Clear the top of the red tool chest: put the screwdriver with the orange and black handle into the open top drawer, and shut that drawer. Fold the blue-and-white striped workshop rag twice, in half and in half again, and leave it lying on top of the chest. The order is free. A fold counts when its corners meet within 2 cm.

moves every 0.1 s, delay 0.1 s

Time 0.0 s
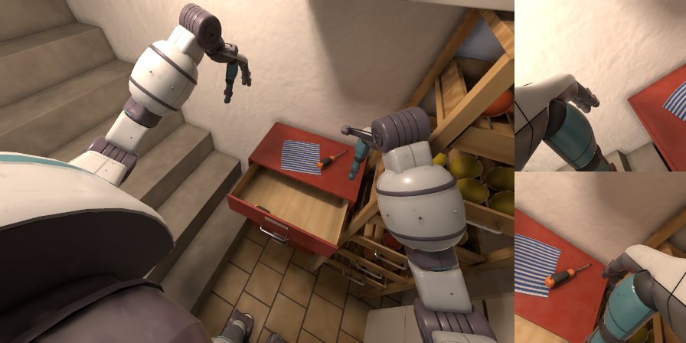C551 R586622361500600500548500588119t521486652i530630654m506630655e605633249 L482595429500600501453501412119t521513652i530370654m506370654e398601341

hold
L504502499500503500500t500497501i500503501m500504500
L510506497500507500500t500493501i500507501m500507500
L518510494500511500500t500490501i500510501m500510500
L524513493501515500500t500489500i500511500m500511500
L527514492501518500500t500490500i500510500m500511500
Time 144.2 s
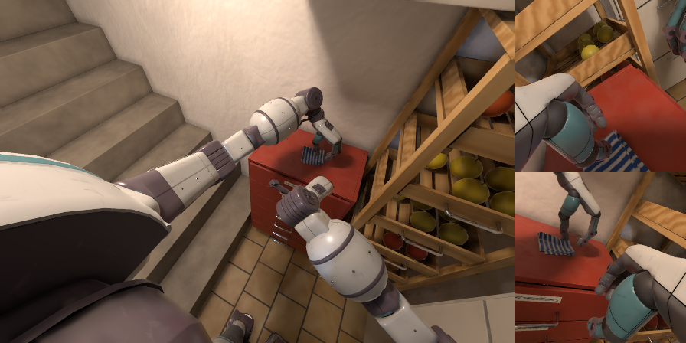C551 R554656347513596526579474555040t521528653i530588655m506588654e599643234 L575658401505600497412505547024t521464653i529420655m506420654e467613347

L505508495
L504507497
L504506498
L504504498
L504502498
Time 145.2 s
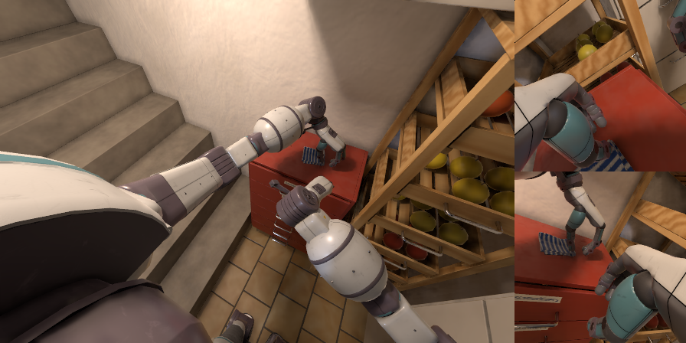C551 R554656347513596526579474555040t521528653i530588655m506588654e599643234 L580662397506600497412507547024t521464653i529420655m506420654e470615345

L495488505501500501500
L491484510502500503500
L489484513502500504500
L490487512502500504500
L494493507
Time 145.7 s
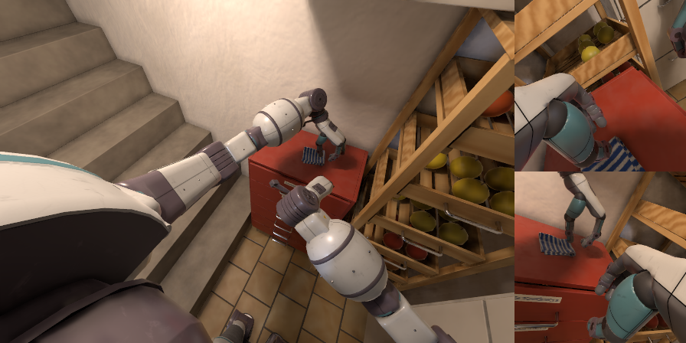C551 R554656347513596526579474555040t521528653i530588655m506588654e599643234 L577655401502600499412503548024t521464653i529420655m506420654e469611348

L498497502
hold
hold
hold
hold
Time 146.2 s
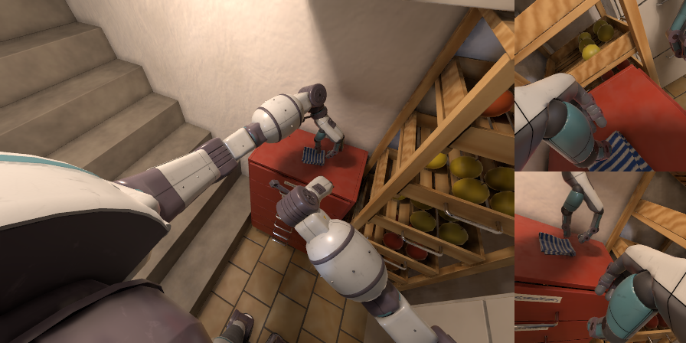C551 R554656347513596526579474555040t521528653i530588655m506588654e599643234 L575653402500600500412500547024t521464653i529420655m506420654e468610349

L493502508499500499500
L485504516498500498500
L479505522498500497500
L479506523498500496500e491494505
L484508519
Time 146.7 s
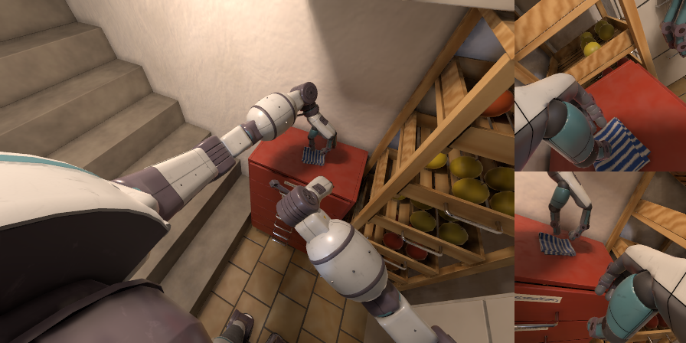C551 R554656347513596526579474555040t521528653i530588655m506588654e599643234 L569655409504600498412504548024t521464653i529419655m506420654e467609350

L490509512
L496511505500500499500
L499510503
L500510501
L501508501
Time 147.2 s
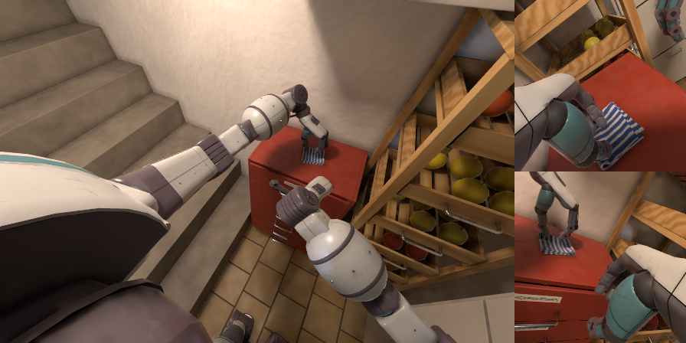C551 R554656347513596526579474555040t521528653i530588655m506588654e599643234 L565660414507600496412507547024t521464653i529419655m506420654e465608351

L500508502
L500508502
hold
hold
L500494500
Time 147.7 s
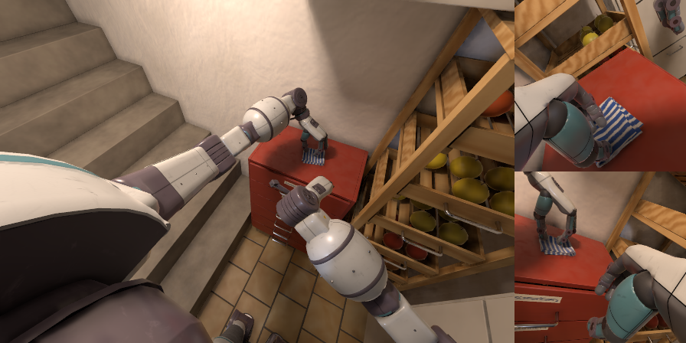C551 R554656347513596526579474555040t521528653i530588655m506588654e599643234 L565664415506600497412507547024t521464653i529419655m506420654e467608351

L501489499
L503485496500500501500
L505484492501500502500
L508483487501500503500
L510483484501500503500
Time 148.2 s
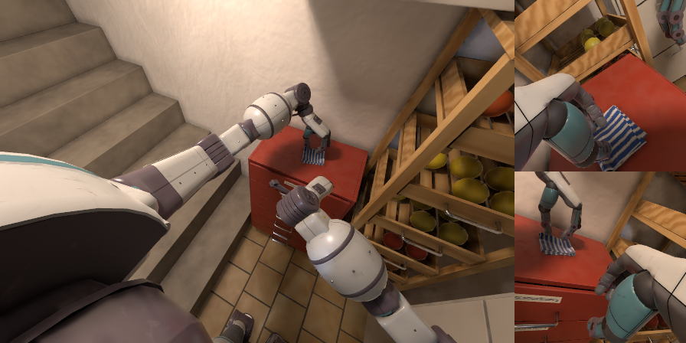C551 R554656347513596526579474555040t521528653i530588655m506588654e599643234 L567657412504600498412505547024t521464653i529419655m506420654e466608351

L509485485502500503500
L507488488502500503500
L505493493
hold
hold
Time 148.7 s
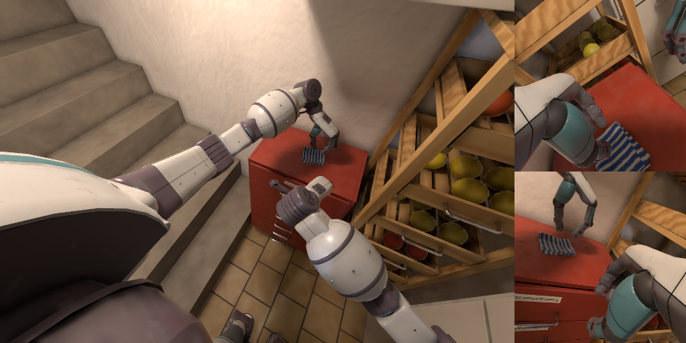C551 R554656347513596526579474555040t521528653i530588655m506588654e599643234 L570651406500600501412500547024t521464653i529419655m506420654e466608351

L500500500
L501501499
L505507494499500499500
L510513488498500497500
L513517485498500496500
L513517485498500496500
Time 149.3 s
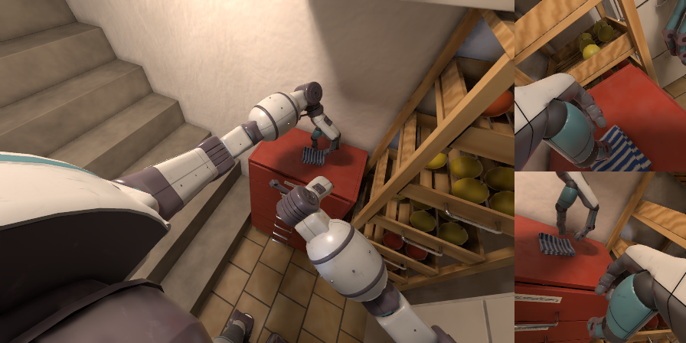C551 R554656347513596526579474555040t521528653i530588655m506588654e599643234 L573654404502600499412502547024t521464653i529419655m506420654e466610350

L511514489
L508511493499500499500
L505508496
L504507497
L504505498
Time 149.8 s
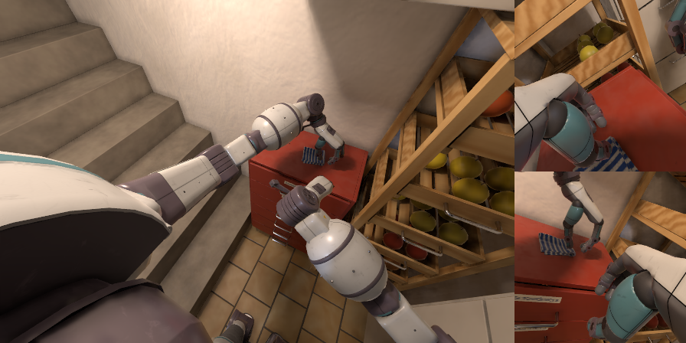C551 R554656347513596526579474555040t521528653i530588655m506588654e599643234 L578660399506600496412507547024t521464653i529419655m506420654e469614346

L504503497
L504501497
L504500497
L503499497
L502498498
